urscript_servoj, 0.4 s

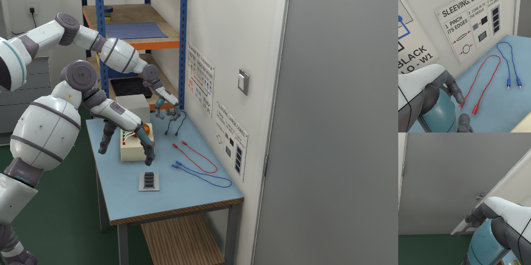R joints 79 32 -41 116 48 -113 53, 655 -111 1304, 0 0 -100, 100 0 0, 119, tips 21 -13 152, 30 130 154, 6 130 155. L joints 36 94 -58 79 128 -32 -24, 490 791 940, -6 -21 -98, -98 -15 9, 11, tips 24 -36 133, 27 -80 135, 9 -54 93. Torso joints 554. Base. Camera 1094 -1122 1974, -19 86 -48, 97 24 4
servoj([1.3744, 0.5617, -0.7150, 2.0169, 0.8444, -1.9786, 0.9233]) # right
rq_move(0) # right
set_thumb([0.021, -0.013, 0.152]) # right
set_index([0.030, 0.130, 0.154]) # right
set_middle([0.006, 0.130, 0.155]) # right
servoj([0.6308, 1.6490, -1.0145, 1.3747, 2.2393, -0.5532, -0.4216]) # left
rq_move(232) # left
set_thumb([0.024, -0.036, 0.133]) # left
set_index([0.027, -0.080, 0.135]) # left
set_middle([0.009, -0.054, 0.093]) # left
set_torso([0.554])
set_base([0.000, 0.000, 0.0000])

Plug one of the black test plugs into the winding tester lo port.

servoj([0.6385, 1.4680, -1.0264, 0.9314, 2.4554, -0.7438, -0.7628]) # left
rq_move(231) # left
set_index([0.026, -0.081, 0.135]) # left
set_base([0.000, 0.000, -0.0004])
